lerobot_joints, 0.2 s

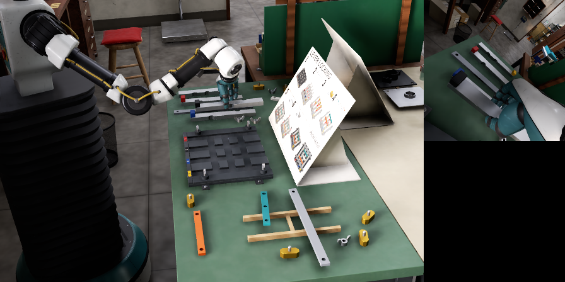R joints 42 29 79 61 -103 -64, 549 -346 83, 5 -2 -100, 35 94 0, 23, tips 15 29 124, 19 68 125, 4 67 125, -13 66 121, -28 63 109. Torso joints 327. Base. Camera -228 -1739 877, 39 77 -51, 87 -48 -5
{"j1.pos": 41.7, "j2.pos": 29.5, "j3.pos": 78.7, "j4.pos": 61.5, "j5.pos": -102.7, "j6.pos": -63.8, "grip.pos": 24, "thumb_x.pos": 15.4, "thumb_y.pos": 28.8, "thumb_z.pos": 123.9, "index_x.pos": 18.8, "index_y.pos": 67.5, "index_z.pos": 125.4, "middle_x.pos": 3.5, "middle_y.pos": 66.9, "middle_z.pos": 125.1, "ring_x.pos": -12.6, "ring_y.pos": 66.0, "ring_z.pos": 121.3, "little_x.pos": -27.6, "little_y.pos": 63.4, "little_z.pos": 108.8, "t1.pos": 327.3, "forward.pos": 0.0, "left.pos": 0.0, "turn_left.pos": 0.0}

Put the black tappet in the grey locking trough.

{"j1.pos": 40.1, "j2.pos": 32.4, "j3.pos": 80.1, "j4.pos": 64.5, "j5.pos": -102.4, "j6.pos": -63.8, "grip.pos": 9, "thumb_x.pos": 17.8, "thumb_y.pos": 68.9, "thumb_z.pos": 104.0, "index_x.pos": 19.7, "index_y.pos": 41.7, "index_z.pos": 115.5, "middle_x.pos": 4.8, "middle_y.pos": 54.7, "middle_z.pos": 120.1, "ring_x.pos": -11.8, "ring_y.pos": 61.5, "ring_z.pos": 119.7, "little_x.pos": -27.5, "little_y.pos": 63.4, "little_z.pos": 108.8, "t1.pos": 327.5, "forward.pos": -0.1, "left.pos": -0.1, "turn_left.pos": 0.0}
